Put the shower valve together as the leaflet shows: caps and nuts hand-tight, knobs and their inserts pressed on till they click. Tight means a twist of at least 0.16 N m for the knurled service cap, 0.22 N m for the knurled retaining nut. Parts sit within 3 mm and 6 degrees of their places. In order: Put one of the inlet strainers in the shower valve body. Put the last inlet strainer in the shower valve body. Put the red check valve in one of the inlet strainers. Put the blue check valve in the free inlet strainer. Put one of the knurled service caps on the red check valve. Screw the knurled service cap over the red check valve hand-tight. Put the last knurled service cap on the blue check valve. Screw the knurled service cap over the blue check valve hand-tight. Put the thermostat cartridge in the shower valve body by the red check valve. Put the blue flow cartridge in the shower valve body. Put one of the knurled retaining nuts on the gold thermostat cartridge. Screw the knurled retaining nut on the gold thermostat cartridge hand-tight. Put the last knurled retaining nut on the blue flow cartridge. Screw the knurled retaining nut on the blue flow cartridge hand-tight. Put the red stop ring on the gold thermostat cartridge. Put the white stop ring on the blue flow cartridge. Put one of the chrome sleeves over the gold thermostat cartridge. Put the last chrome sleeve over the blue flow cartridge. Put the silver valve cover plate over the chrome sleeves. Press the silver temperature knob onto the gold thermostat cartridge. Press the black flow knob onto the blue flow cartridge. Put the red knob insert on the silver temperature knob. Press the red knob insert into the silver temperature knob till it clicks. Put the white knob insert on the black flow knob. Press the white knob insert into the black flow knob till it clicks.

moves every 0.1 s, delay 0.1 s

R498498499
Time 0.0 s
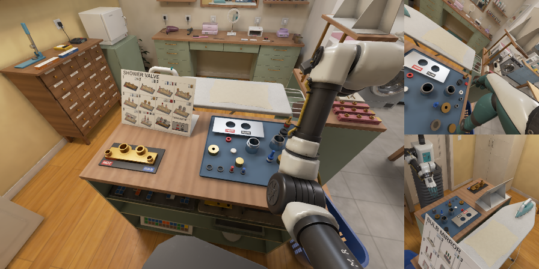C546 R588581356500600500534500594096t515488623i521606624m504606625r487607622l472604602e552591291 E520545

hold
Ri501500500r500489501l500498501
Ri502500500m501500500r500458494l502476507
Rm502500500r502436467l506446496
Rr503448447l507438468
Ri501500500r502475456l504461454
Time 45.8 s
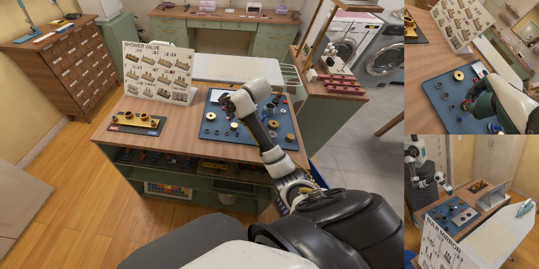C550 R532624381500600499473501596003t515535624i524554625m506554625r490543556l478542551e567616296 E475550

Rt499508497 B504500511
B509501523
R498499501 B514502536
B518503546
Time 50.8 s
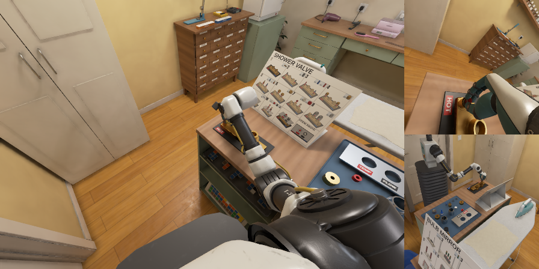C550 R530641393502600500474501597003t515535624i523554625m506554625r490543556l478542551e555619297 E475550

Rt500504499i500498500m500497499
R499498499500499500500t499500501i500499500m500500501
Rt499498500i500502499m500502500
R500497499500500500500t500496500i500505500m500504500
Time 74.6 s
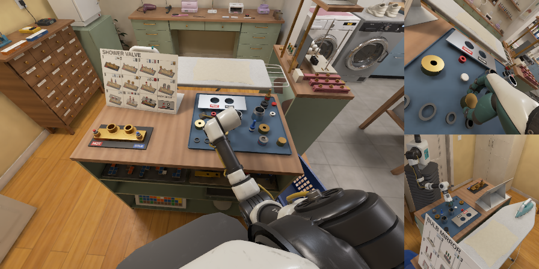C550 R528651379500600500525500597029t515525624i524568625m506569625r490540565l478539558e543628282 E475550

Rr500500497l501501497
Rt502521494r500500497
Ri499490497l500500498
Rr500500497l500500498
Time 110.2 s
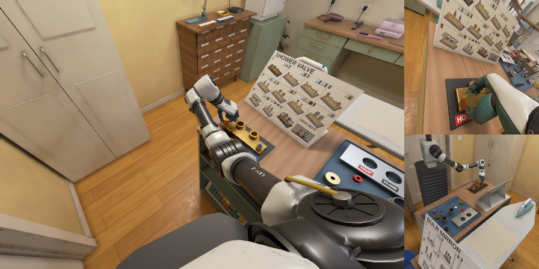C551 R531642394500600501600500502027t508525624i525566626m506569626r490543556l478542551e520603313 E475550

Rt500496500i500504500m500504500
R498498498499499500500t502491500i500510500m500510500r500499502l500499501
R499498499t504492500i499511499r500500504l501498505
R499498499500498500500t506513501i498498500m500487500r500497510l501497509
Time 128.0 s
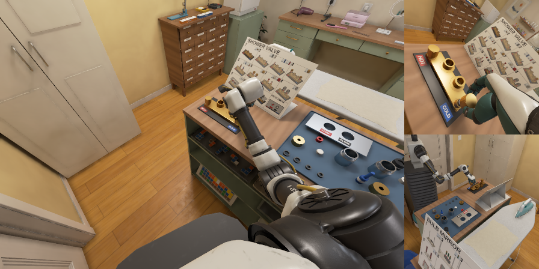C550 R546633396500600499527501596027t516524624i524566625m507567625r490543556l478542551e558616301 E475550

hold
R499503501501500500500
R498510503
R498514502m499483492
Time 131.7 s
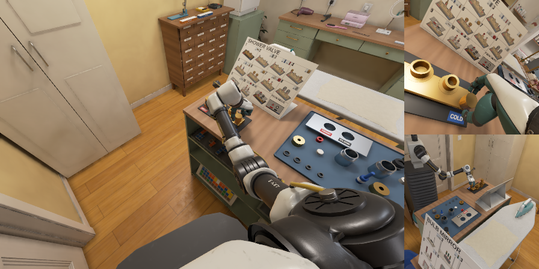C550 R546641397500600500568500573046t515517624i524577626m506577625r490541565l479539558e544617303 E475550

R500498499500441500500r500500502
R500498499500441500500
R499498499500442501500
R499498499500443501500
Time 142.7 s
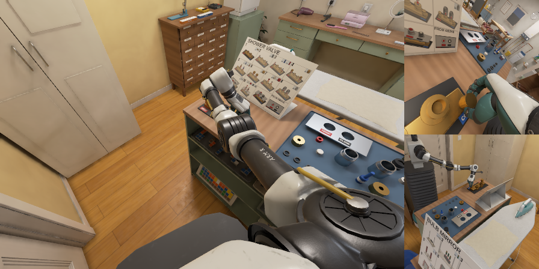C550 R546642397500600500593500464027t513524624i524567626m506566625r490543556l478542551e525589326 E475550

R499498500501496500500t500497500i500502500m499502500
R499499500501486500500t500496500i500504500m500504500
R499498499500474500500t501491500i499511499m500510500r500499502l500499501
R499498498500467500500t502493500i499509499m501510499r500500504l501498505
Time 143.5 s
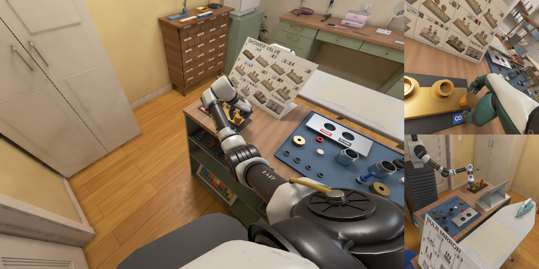C550 R546642397500600500591500541047t515516624i524577625m506578625r490540562l479539556e535612309 E475550

R500498498501441500500l500500503
R500498499500441500500r500500502
R500498500500441500500
R499498499500440500500r500501501
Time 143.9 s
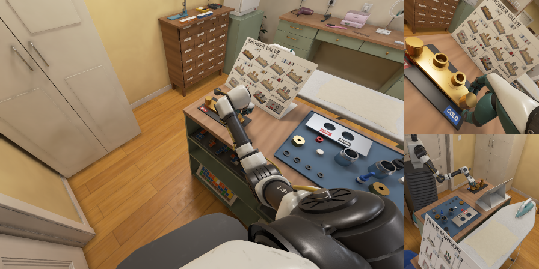C550 R546642397501600500524500597046t515516624i524577625m506577626r490540565l478539559e554618299 E475550

R499498499501442501500
R499497499500443501500
R500497499500445501500
R500497500500447501500
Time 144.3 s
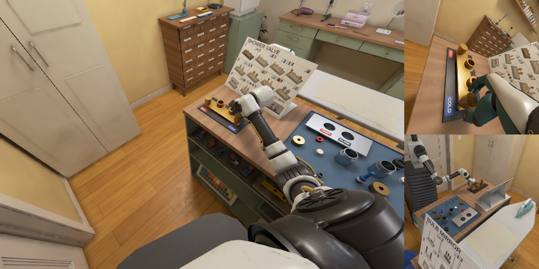C550 R545642397502600500449500586046t515516624i524577625m506577626r490540566l478539559e573611299 E475550

R500497500500450501500
R500498500499451501500
R500497500499451501500
R499497500500455501500
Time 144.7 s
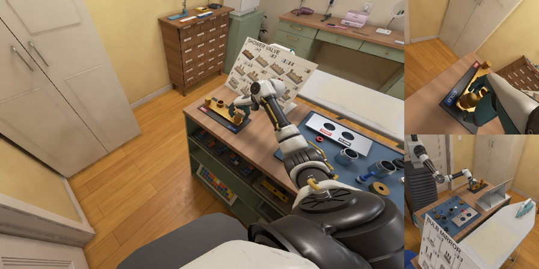C550 R546642397501600500410501544046t515516624i524577625m506577626r490540566l478539559e572602310 E475550

R499497499500462501500
R499498498500468500500
R500497498500470500500t500501500i500499500m500498500
R499497498500477500500t500512500i500488500m500488500
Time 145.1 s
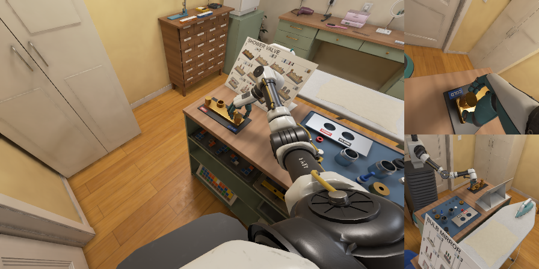C550 R546642397500600501400500494044t515517624i524576625m506576626r490540566l478539559e561592322 E475550

R498497498500487500500m500488500
Rt500511500i500489500m500489500
R500497497500498499500t500499500i500498500m500497500
Rt501512497i499493498m500495497r500500499l500500499
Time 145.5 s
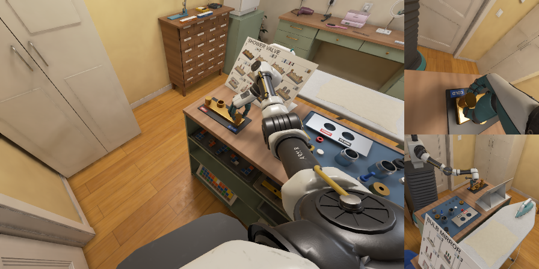C550 R546642397500600501401500486030t515523625i524569626m506567626r490540566l478539559e556587326 E475550

R500498497500499500500t502524492i498487496m500490495r500500497l501500497
R500498498500506500500t503532488i498483494m500486493
R500498498500516500500t503530489r500500497
R500497497500524500500t503531489i497482495m499484494r500500497l501501498
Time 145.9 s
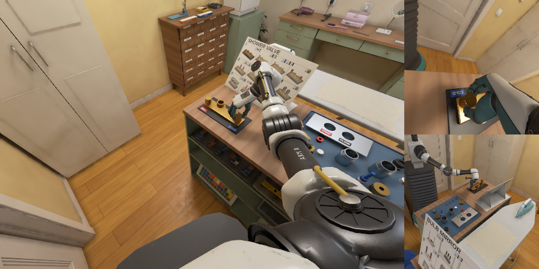C550 R546642397500600500400500495027t515525624i525568625m507567625r490540563l479539556e559590323 E475550

R500497497501527500500l500500498
R500498498500530500500t504530489r500500497l500500498
R500498498500538500500i497483495m500485494r500500497l500500498
R500498498500545500500t505529490l500501498
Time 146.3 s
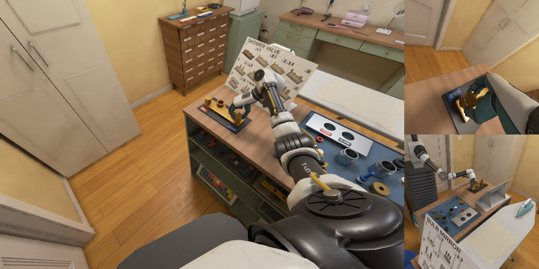C550 R546642397501600500410501543027t514525624i524568626m506567625r491540559l479540554e570600312 E475550

R499498498501549500500t504528491i498484495m500486495r500501498l500501498
R499498498501550500500t504527491l500501498
R499498498501551500500i498485495r499501498
R499498498500553500500t505526492m500487495r499501499l500501499
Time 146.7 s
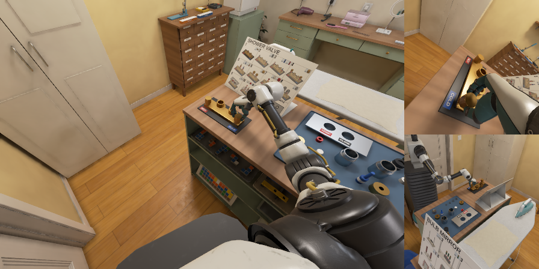C550 R546642397500600500449500586027t514525624i525568626m506567626r490541557l478541552e574609300 E475550

R499498499500555500500t505525492i497486496
R498498499500557500500r500502499
R498498499501560500500
R498499499500560499500t504526492i498485496
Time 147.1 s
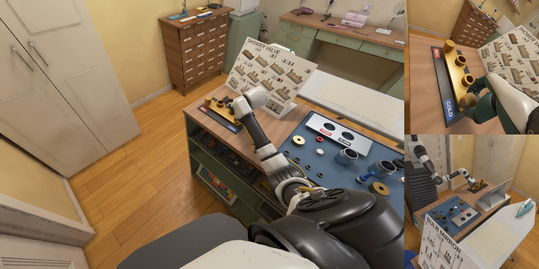C550 R546642397499600500523500597027t515525624i524568626m506566626r490543556l478542551e558617298 E475550

R498499499500560499500
R498498500499560499500
R498498500499561499500
R498498500499559499500
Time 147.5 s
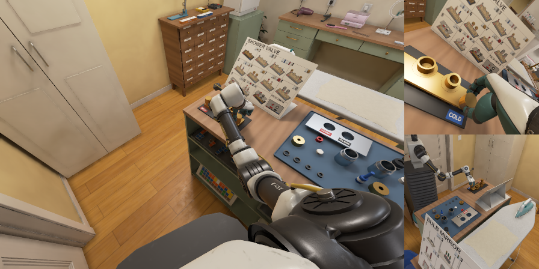C550 R546642397499600500586501551027t514525624i525567626m506566625r490543556l478542551e538614307 E475550

R498498500500556499500
R498498500500548499500
R498498500500540500500
R498498500500535500500t506525492i497487496m500488495
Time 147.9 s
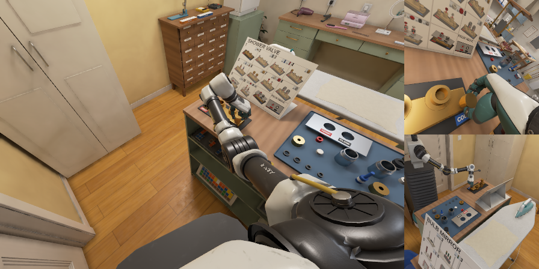C550 R546642397500600501599500486027t513525624i525567626m506566626r490543556l478542551e528599320 E475550

R499498500500526500500
R499498499499515500500
Rt507527491i498485496m500487495
Rt506529490i498485495
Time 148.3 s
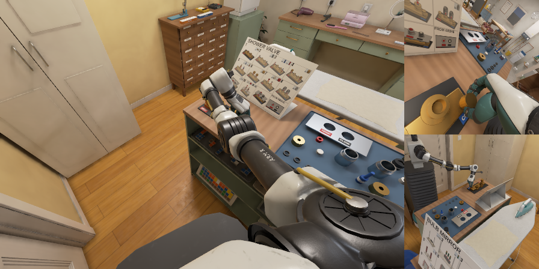C550 R546642397500600500593500463027t514525624i524567626m505566625r490543556l478542551e525589326 E475550

Rt506529490i498484495m500486495
Rt504522493i498488496m500490496
R499498500500499500500t501508499i499496499m500496499
Rt500499500i500501500m500501500
R499498499500498500500t500497500i500503500m500503500
R499498499500496500500t501495500i500505500m500505500
R499498499500485500500t501491500i499510500m501510500r500498504l500500503
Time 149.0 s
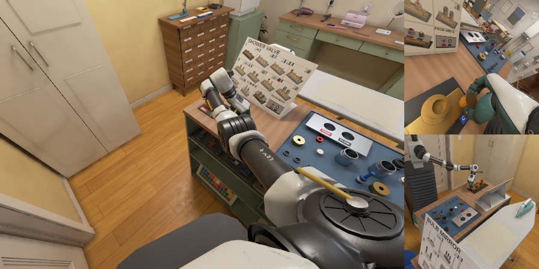C550 R546642397500600500594500467035t514521624i524572626m505571626r490543556l478542551e525590325 E475550

R499498498500474500500t501493500i499507500m501510500r500499503l500499503
R499498497500467500500t501497500m501505500r500498507l501498506
R499497497500460500500r500500504
R500498498500452500500t500501500r500500504l500500503
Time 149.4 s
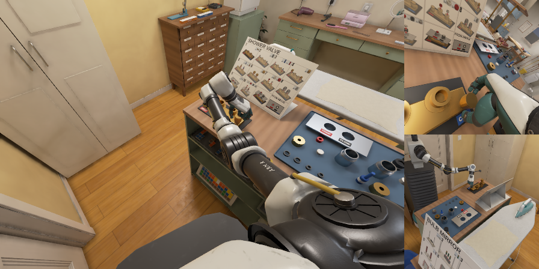C550 R546642397500600500600500506047t515516624i523577626m506578626r490541562l479540557e530604315 E475550

R500499498500446500500r500500502l500500502
R500498499501442500500r500500502l500500502
R500497499501441500500l501499502
R500498499501441500500r500499501
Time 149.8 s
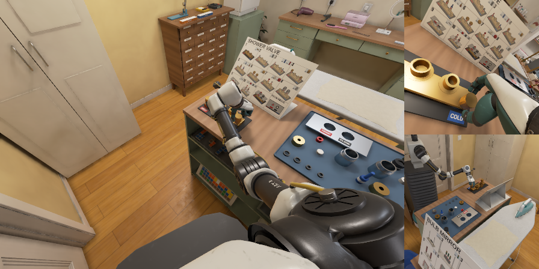C550 R546642397500600500568500573046t515516624i523577626m506578626r490541565l479539559e544617303 E475550

R499498499500441500500r500499501
R499498499500441500500r500499501
R499497499500442500500
R500498499500444501500
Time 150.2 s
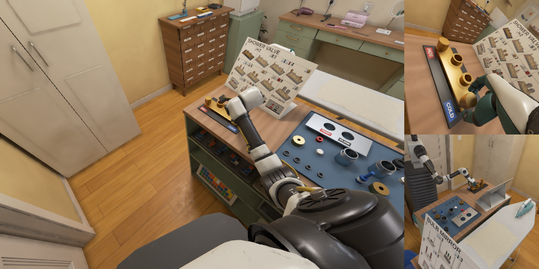C550 R546642397502600500485500599046t515516624i523577626m506578626r490540566l479539560e565616298 E475550

R500497499500446502500
R500497500500448502500
R500497500500450501500
R500498500500451501500
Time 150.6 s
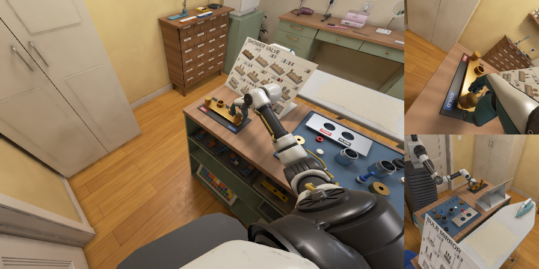C550 R546642397501600500431501572046t515516624i523577626m506578626r490540566l479539560e575606303 E475550

R500497500500451501500
R499496500500455501500
R498497500500461501500
R499497499500467500500
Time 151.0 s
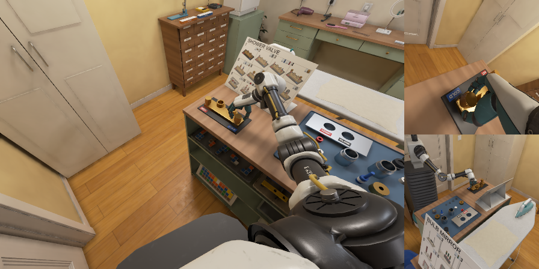C550 R546642397500600501402500520046t515516624i523577626m506578626r490540566l479539560e567597316 E475550

R500497498500470500500
R499497497500476500500t500512500i500488500m500487500
R498497497500486500500
Rt500512500i500488500m500488500
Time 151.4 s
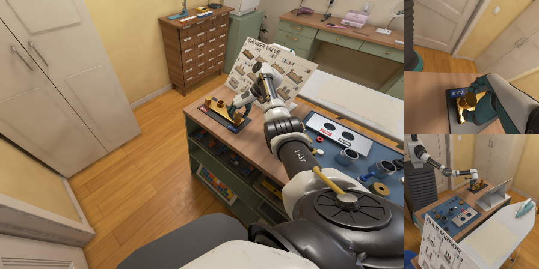C550 R546642397499600501401499488031t515523625i524570626m506569626r490540566l479539560e557588325 E475550

R500498498500499499500t501505499i500497499m500498499
R500498498500499499500t502518495i499492497m500494496r500500498l500500498
Rt503528490i498486495m500488494r500500497l500500497
R500498498500505500500t503529489i498484495m499487494l501500497
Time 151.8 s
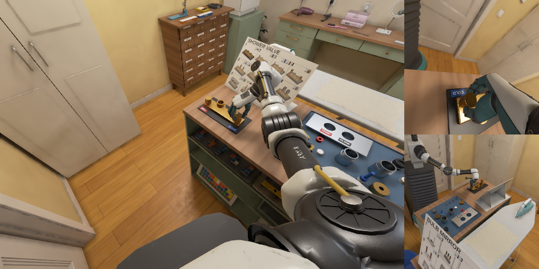C550 R546642397500600500401500486028t515526624i524569625m506568625r490540564l479539558e556586326 E475550

R500497498500515500500t502530489i498482495m499484494r500500497l501501497
R500497497500523500500r500500497
R500497497501527500500l500500498
R500498498501530500500m500485494r500500497l500500498
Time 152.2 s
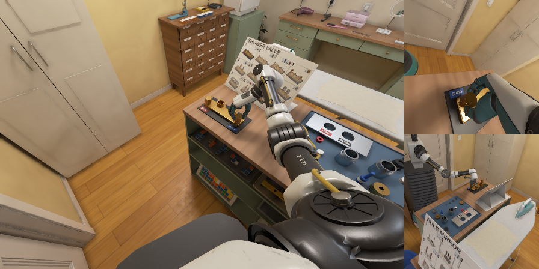C550 R546642397501600501401500516027t514526624i525568625m505567625r490540561l479540555e564596318 E475550

R500498498500537500500
R499498498500544500500t505530489r500501497l500501498
R499498498500548500500
R499498498501550501500
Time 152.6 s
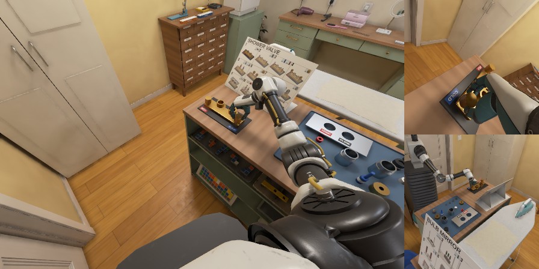C550 R546642397501600500422501562027t514526624i525568625m506567625r490541558l479540553e575604305 E475550

R499498499501552500500t505529489r499501499l500501499
R499498499501553500500
R499498499500554500500
R499498499500557500500t505529490i497484495m500486494r500501499l500501499
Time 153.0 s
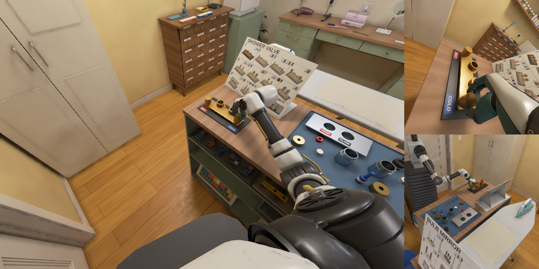C550 R546642397499600500481500598027t514526624i525568625m506567625r490541557l478541552e569614298 E475550

R499498499500560499500
R499498499500561499500
R498498500500561499500
R498498500499560499500
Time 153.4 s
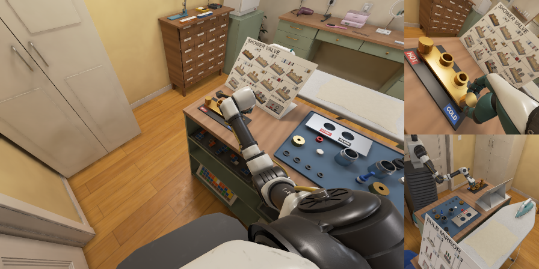C550 R546642397499600501558500582027t515526624i525568625m506567625r490542556l478542551e548618301 E475550

R499498500499560499500
R499498500499559499500
R499498500499557499500
R499498499499549499500
